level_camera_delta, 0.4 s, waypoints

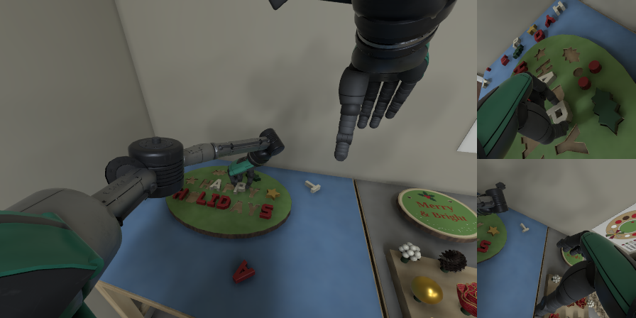R 157 140 271, 0 100 0, 55 0 84, 96, tips 15 -12 123, 21 106 124, 4 106 125, -13 107 122, -28 104 102. L -13 481 567, -1 100 -1, 95 1 -30, 18, tips 14 -24 124, 15 -68 125, 6 -45 63, -10 -42 56, -22 -42 51. Base. Head 33 29. Camera 521, -2 55 84, 100 5 0

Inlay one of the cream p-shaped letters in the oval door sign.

R500500500 L500504500500500500485t501489498i502511498m500500500r500500500l501501500 B500500500
